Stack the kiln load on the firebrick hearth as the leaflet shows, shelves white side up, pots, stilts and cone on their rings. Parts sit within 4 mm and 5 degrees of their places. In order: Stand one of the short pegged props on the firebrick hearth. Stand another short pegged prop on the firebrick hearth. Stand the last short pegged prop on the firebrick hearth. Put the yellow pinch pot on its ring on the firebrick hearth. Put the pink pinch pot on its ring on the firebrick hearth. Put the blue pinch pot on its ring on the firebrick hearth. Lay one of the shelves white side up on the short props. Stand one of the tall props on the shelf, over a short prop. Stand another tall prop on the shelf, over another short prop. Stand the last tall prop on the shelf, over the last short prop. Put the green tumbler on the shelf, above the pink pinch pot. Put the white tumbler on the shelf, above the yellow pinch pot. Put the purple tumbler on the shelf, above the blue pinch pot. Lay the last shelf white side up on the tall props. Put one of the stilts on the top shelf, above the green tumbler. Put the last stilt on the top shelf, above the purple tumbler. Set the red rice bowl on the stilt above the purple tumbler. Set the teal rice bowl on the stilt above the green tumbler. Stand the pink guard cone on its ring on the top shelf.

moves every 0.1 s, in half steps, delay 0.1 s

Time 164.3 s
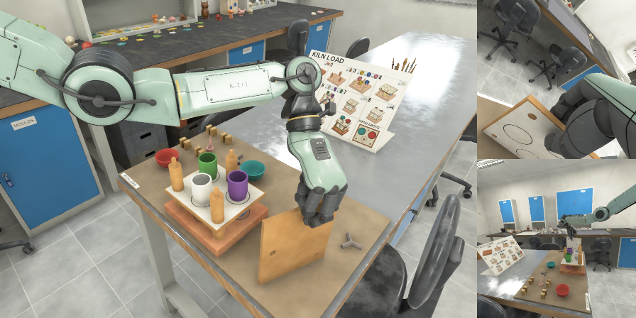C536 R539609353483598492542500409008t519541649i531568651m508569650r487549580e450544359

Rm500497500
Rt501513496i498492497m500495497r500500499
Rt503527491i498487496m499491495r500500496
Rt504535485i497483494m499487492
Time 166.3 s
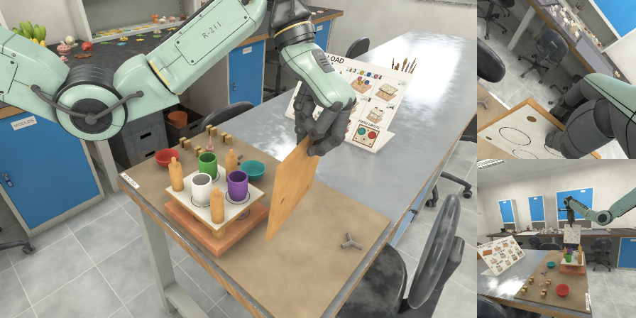C536 R535570359485599494576508435004t519543648i532565650m509567650r487551567e445551357

R491482519508464506500t505532486m497484491r500501500
R489486520506464507500
R489488520506464507500
R491490519507466508500
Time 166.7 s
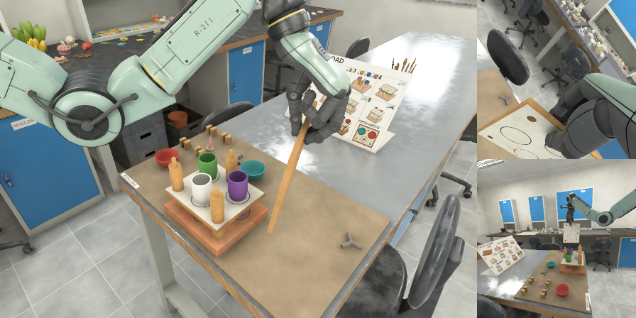C536 R533567364483598494590514460004t519543648i531565650m507567650r487552567e444552356

R494492521507466508500
R494494521505464509500
R494494521505464509500
R494496521505466509500
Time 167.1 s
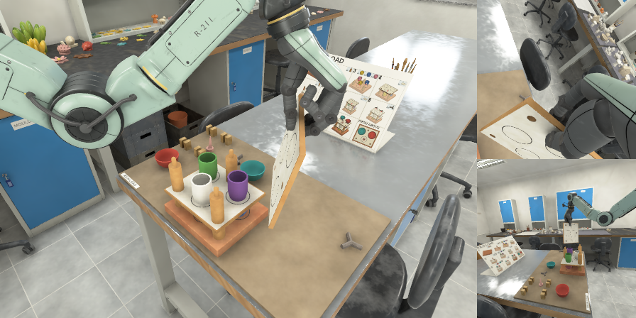C536 R531566369478597492597521490004t519543648i531565650m506567650r487552567e445552354

R494498523503466510500
R496496522501464512500
R496496522501466512500
R496498522501466512500
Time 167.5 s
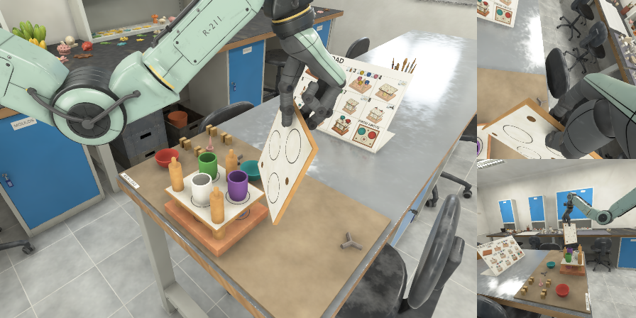C536 R530567374473595487594529517004t519543648i531565650m506567650r487552567e448548354

R497498524499466511500
R499496523499466511500
R499498525498466513500
R499498525497466511500
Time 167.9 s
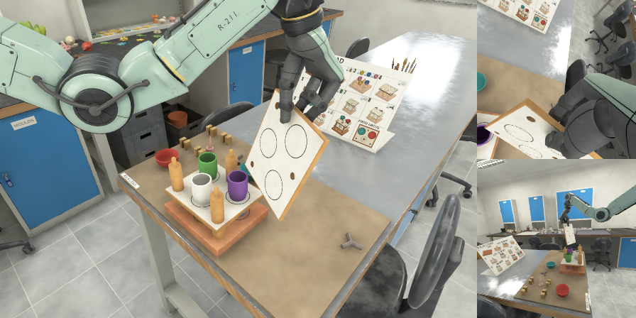C536 R529567378470593480585536538004t519543649i531565650m506566649r487552567e450545355

R499498525495466512500
R499498525493466512500
R499498525493466510500
R497500526493466510500
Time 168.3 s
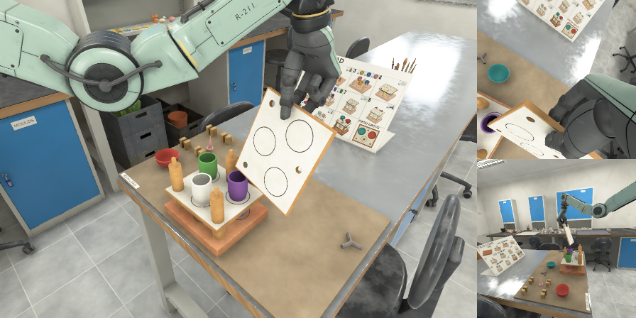C536 R530568384468589466566546559004t519543649i531565650m506566649r487552567e455535360

R497500526491466511500
R497498526488466510500
R495498524488468508500
R496496516493480504500
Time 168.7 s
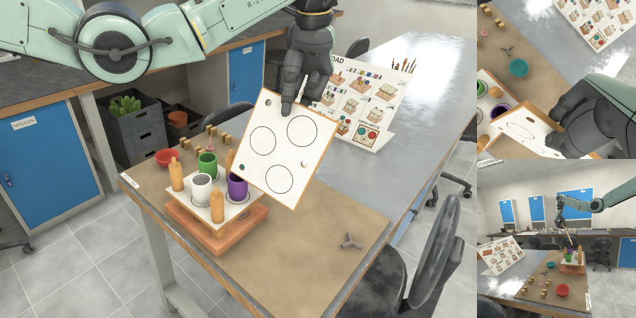C536 R529569389473583452545555570004t519542649i531565650m506566649r487552567e457526366

R497496505
Rt504533486m501486493
R498494499498500501500
hold
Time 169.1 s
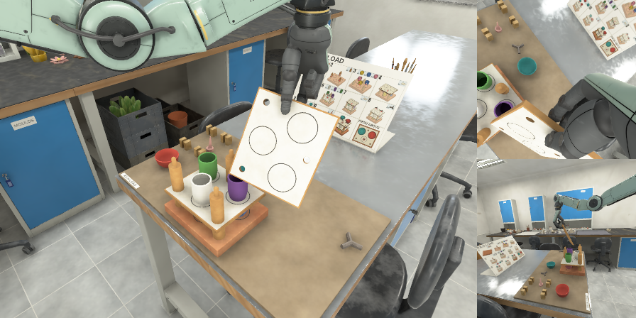C536 R529569390475582449540557572004t519542649i531565650m507566649r487552567e457526367

hold
hold
R498496501
hold
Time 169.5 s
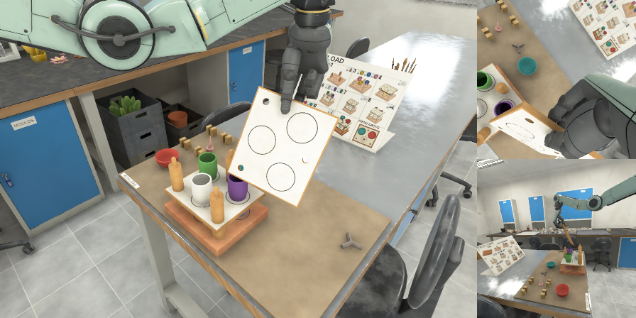C536 R529569390475582449540557572004t519542649i532565650m510566649r487552567e458525367

R498494499
hold
hold
R495498512491486505500
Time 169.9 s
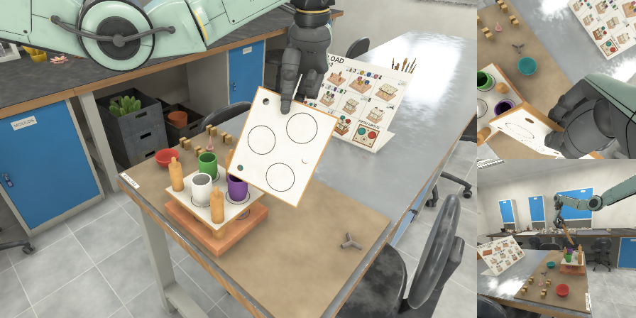C536 R529569390475582449540557572004t519542649i532565650m510566649r487552567e457526367

R492500521486472508500t504534485m497487493
R491500526483468507500
R489502526483468507500
R486502525481466506500
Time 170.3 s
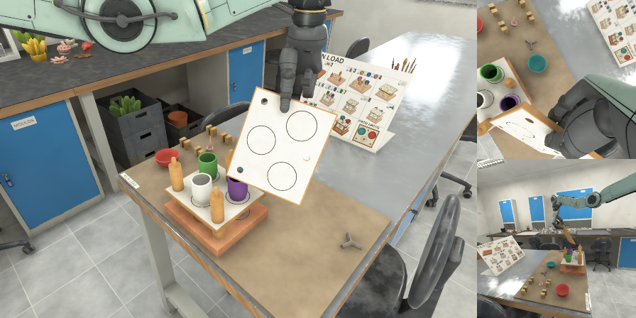C536 R528570393482576437523566572004t519542649i531565650m508566649r487552567e458517374

R484500523480466504500
R481502522480468504500
R480502523480470502500
R477504521479470500500
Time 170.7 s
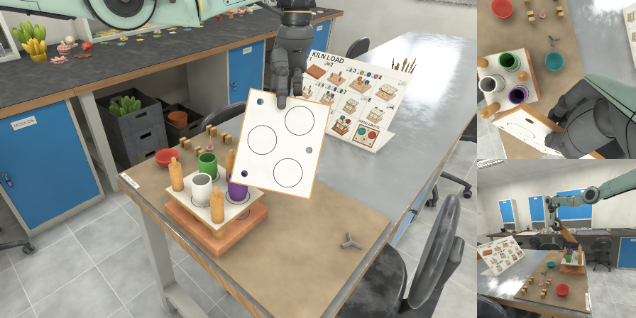C536 R526571397495567426505574567004t519542649i531565650m508566649r487552567e456514380

R474504518477470499500
R470506517477470499500
R465506516476470497500
R460508514476470495500
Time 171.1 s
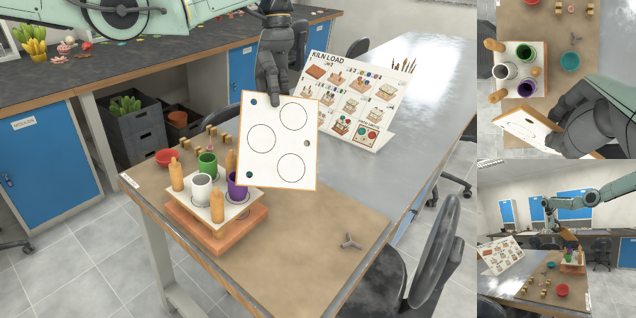C536 R522572401514555418491583554004t519542649i531565650m508567649r487552567e449521386

R456508513475472493500
R453508512472472491500
R451510510472472491500
R446512509474474489500
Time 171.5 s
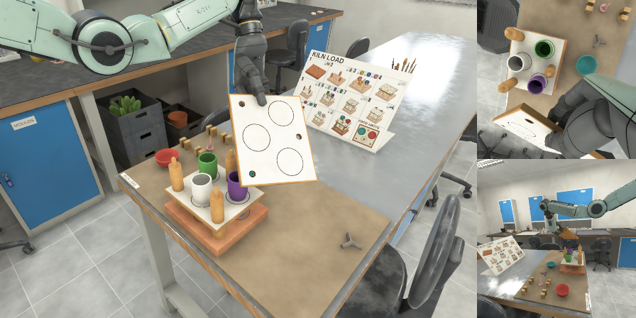C536 R513575405539538416484593534004t519542649i531565650m508567649r487552567e434542390

R444512508473474487500
R441512505475474485500
R437516504474476483500
R434518503474476483500
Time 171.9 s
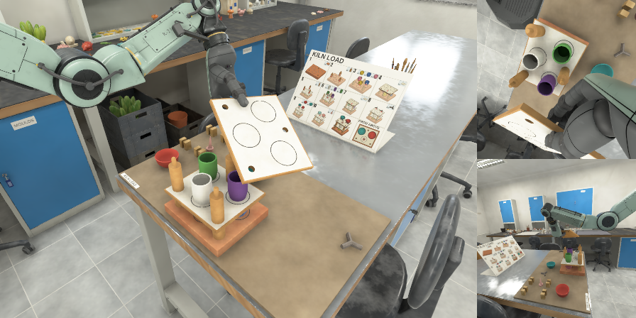C536 R501577406558520421488598516005t519542649i531565650m508567649r487552567e417559388

R434520503475476480500
R432524501477476478500
R429528500477476478500
R425536499478476475500m499487495
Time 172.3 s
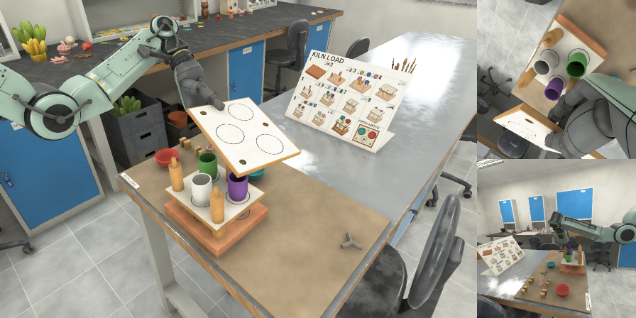C536 R489581407572502431499600501005t519542649i531565650m508567649r487552567e403570383

R422546498480478475500
R430558496481482477500
R444568495486484479500
R468560497490490486500
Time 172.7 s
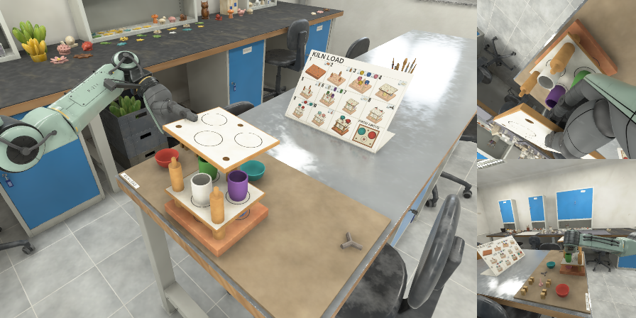C536 R473591408581481445516598489005t519542649i531565650m508567649r487552567e387581371

R489544497
R500520500
R500506500499500496500
R499496498
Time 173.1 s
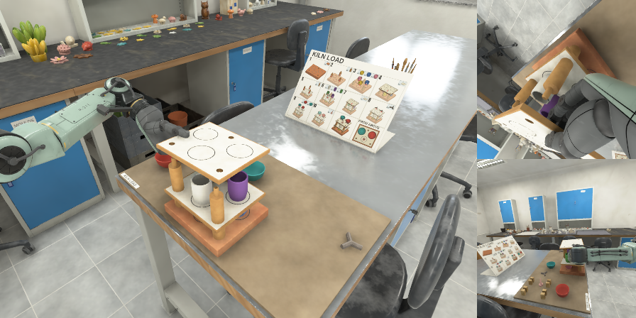C536 R469601408583475450521597486005t519542649i531565650m508567649r487552567e383583367

hold
hold
R500496500498500494500
R500500500
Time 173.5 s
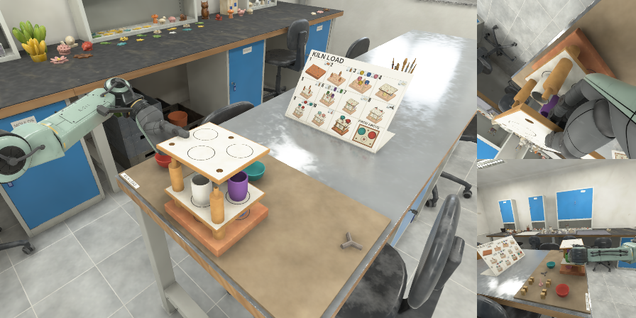C536 R469601408583474450521597486005t519542649i531565650m508567649r487552567e383583367

R500506500500502494500
R500512500504506493500
R500514500504506493500
R500514500504506493500
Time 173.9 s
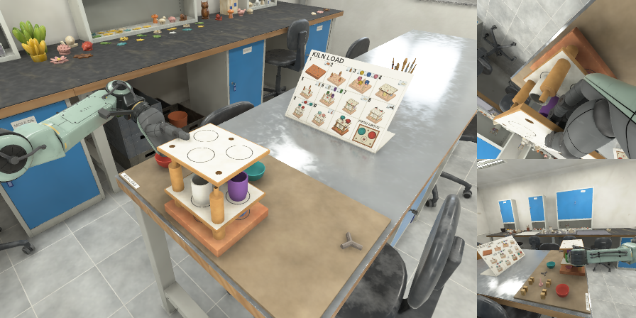C536 R469603408580473447524596488005t519542649i531565650m508567649r487552567e384582369

R500514500504504493500
R499508498
R499500498499502496500
hold
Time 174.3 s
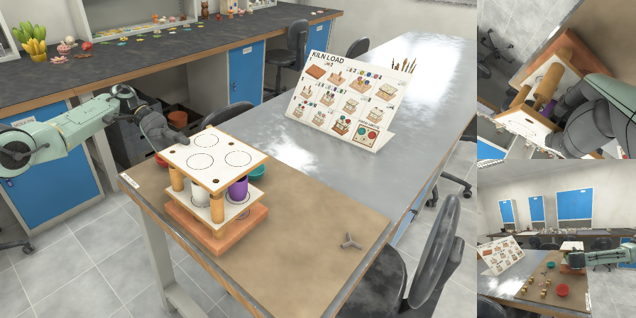C536 R469606408578473444526596490005t519542649i531565650m508567649r487552567e384582370

hold
hold
hold
R499504498
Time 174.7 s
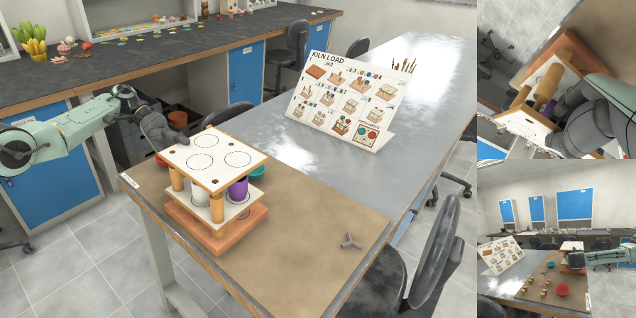C536 R469606408578473443526596490005t519542649i531565650m508567649r487552567e384581370

R499510498498498499500
R499512498
R500512500
R500506500502500501500
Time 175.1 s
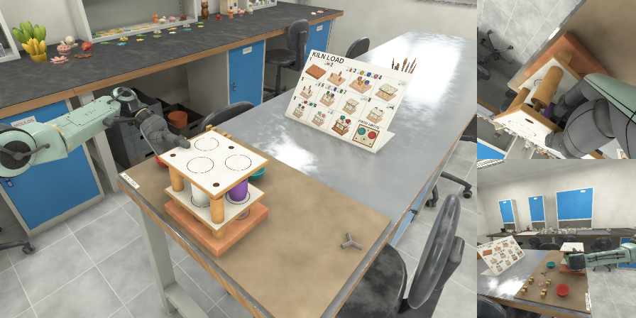C536 R469610408579474444525596490005t519542649i532565650m508567649r487552567e384581370

R498500501507498508500
R498498499510500514500
R498500499511500516500
R500500500511500518500
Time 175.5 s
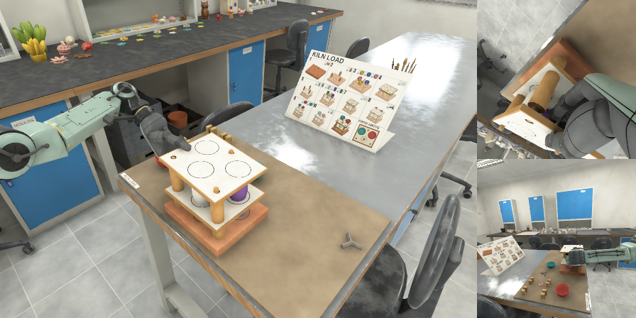C536 R469611408581488443514599499004t518543649i531565650m508567649r487552567e384582368

R500500500511500518500
R499500498514500519500
R498502499514502519500
R500500500511502516500t505533485i495482492
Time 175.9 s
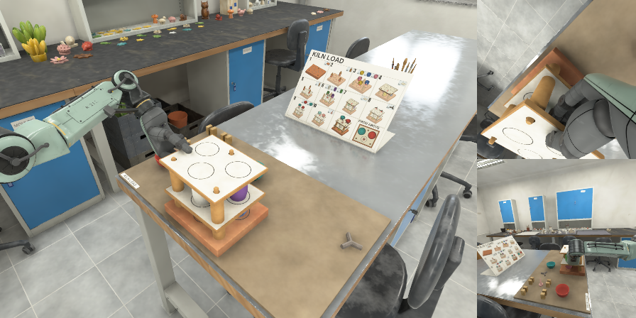C536 R469612408582506442499600509004t519544648i532566651m508568650r487552567e385582367

R500500500507500510500
R500500500504500505500
Rt506531486m499484492
R500498500
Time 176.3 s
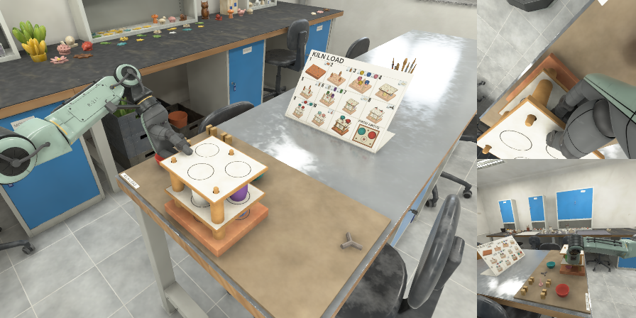C536 R469613408581513443494599513003t518545648i530567651m508568651r487552567e386582366

hold
R500500500503500503500t504524491i498485494m500488494
Rt501508497i499495498m500496498
Rt500499500i500501500m500501500
R499500498
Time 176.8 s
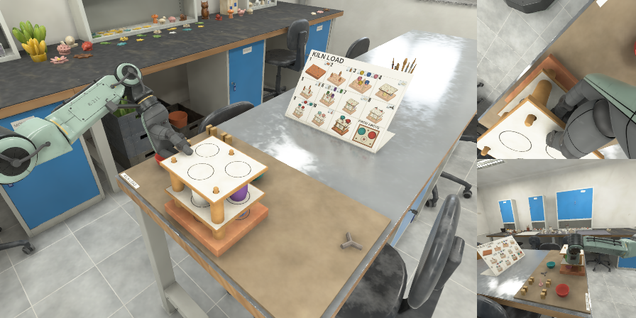C536 R469613408581514443492599514004t518544648i531567651m508569651r487552567e386582366

Rt500499500i499500500
Ri499500500m500501500
Rt500498500i499503500m500503500
Rt501494500i500510500m500506499r500499503
Rt501493500i501508499m500504499r500499506
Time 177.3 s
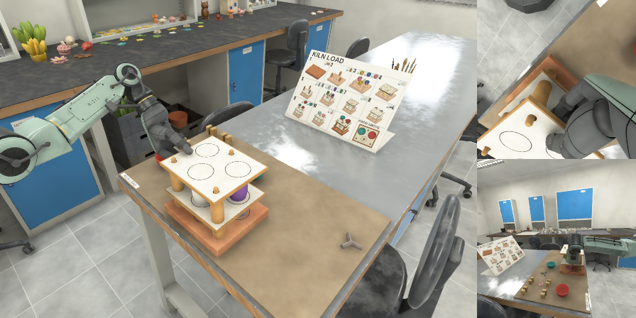C536 R469613408581514443492599514010t518541648i529570651m507572651r487552567e386582366

Rt501496500i501504499m501502499r500499506
Rt501500501i501499499r500499507
Rr500499506
Rr500498505
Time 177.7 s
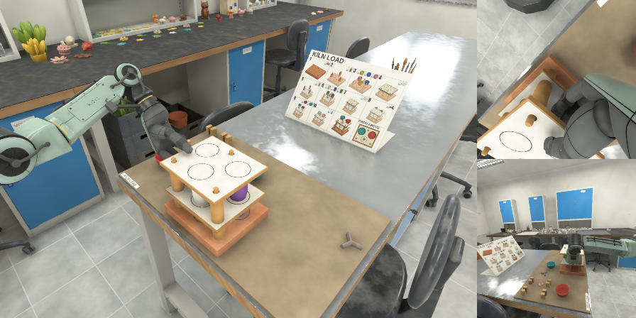C536 R469613408581514443492599514020t519536648i530576650m508575650r487550574e386582366

hold
hold
Rr500500501
hold
R502500499
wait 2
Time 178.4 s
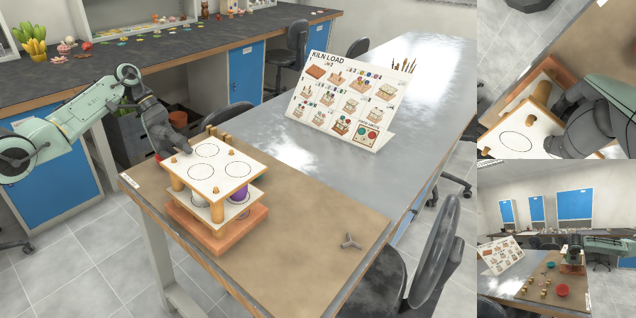C536 R469613408581514443492599514018t519538649i531575650m508575650r487549580e386582366

hold
R484500511
R471500521
R467500524
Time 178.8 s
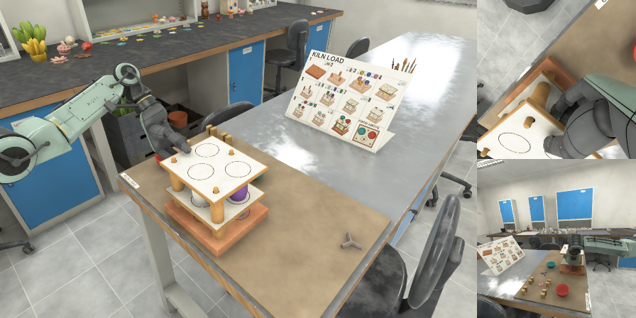C536 R467613410581514443492599514018t519537649i531575650m508575650r487549580e386582367

R471500521
R481500512
hold
hold
